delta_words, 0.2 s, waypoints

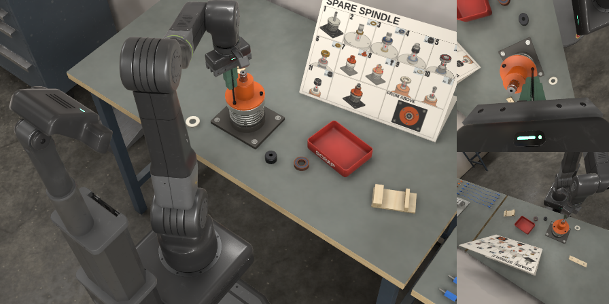R -91 1154 1148, 0 100 0, -84 0 -54, 4. Base. Camera 1349, -7 78 62, 100 9 0

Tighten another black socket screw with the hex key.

R right 4 down 4 cw 55 close 4 B500500500
